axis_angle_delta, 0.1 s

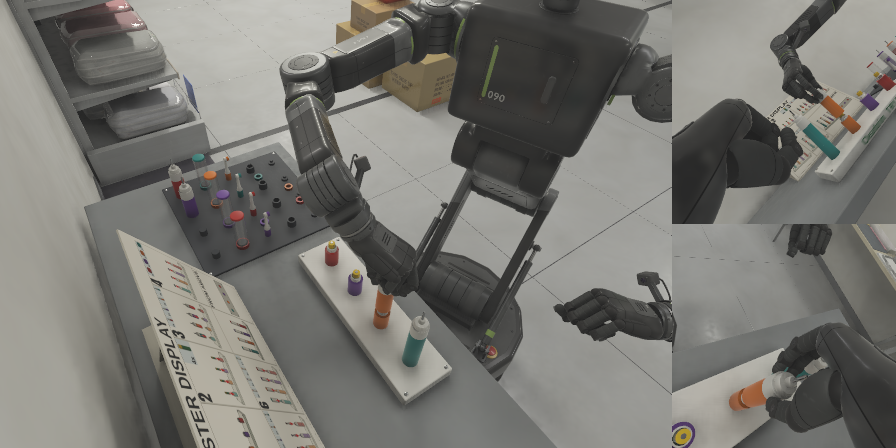R 506 -19 150, 0 1 -100, -26 97 1, 22, tips 15 27 125, 23 65 125, 6 64 126, -10 43 56, -22 41 51. L 388 250 117, 55 -57 -61, -25 58 -77, 0, tips 35 -65 102, 21 -42 64, 6 -40 64, -10 -38 59, -22 -37 55. Base. Camera 916 159 741, -57 -40 -72, -59 80 2

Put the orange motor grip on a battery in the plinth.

right position: 0.1 0.0 -0.3; gripper: 0.8; thumb: 0.1 1.6 -0.4; index: -0.1 -0.7 -0.2; middle: 0.0 -0.8 -0.3; ring: 0.0 0.0 0.0; little: 0.0 0.0 0.0
left position: 0.0 0.0 0.0; rotation: 0.86 -0.50 0.04 0.1; thumb: 0.0 0.0 -0.1; index: 0.0 0.0 0.0; middle: 0.0 0.0 0.0; ring: 0.0 0.0 0.0; little: 0.0 0.0 0.0
base: 0.0 0.0 0.0
